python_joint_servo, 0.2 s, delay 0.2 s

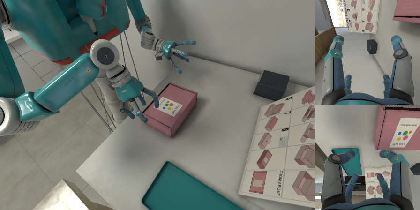R joints 43 34 -46 112 39 -97 17, 463 -150 213, 37 5 -93, 63 72 29, 76, tips 0 -45 124, 44 0 124, 0 44 124, -44 0 124. L joints -6 24 -41 122 -51 -60 112, 420 219 191, 96 14 -26, -8 -73 -68, 126, tips 0 73 123, 73 0 123, 0 -73 123, -73 0 123. Torso joints 612. Base. Camera 720 -349 605, -45 47 -76, 80 59 -11
right.servo_j([0.743, 0.588, -0.795, 1.955, 0.677, -1.690, 0.288])
right.gripper.move(0.076)
right.move_thumb(0.000, -0.045, 0.124)
right.move_index(0.044, 0.000, 0.124)
right.move_middle(0.000, 0.044, 0.124)
right.move_ring(-0.044, 0.000, 0.124)
left.servo_j([-0.098, 0.410, -0.712, 2.126, -0.889, -1.039, 1.953])
left.gripper.move(0.126)
left.move_thumb(0.000, 0.073, 0.123)
left.move_index(0.073, 0.000, 0.123)
left.move_middle(0.000, -0.073, 0.123)
left.move_ring(-0.073, 0.000, 0.123)
torso.move(0.612)
base.move(0.000, 0.000, 0.000)

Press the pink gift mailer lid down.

right.servo_j([0.612, 0.812, -0.646, 2.217, 0.783, -1.700, 0.278])
right.gripper.move(0.099)
right.move_thumb(0.000, -0.056, 0.123)
right.move_index(0.055, 0.000, 0.123)
right.move_middle(0.000, 0.055, 0.123)
right.move_ring(-0.055, 0.000, 0.123)
left.move_thumb(0.000, 0.073, 0.124)
left.move_index(0.073, 0.000, 0.124)
left.move_ring(-0.073, 0.000, 0.124)
